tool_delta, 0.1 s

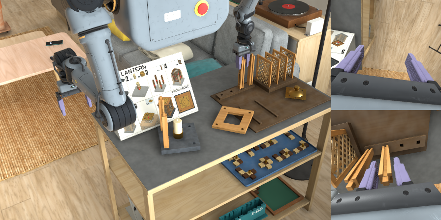R 334 987 1726, 0 100 0, -87 0 -49, 36. L -389 856 1230, 0 100 0, -88 0 -48, 94. Base. Camera 1966, -3 59 81, 100 5 0

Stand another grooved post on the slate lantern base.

R499500504500500500500 L500500500 B500500500
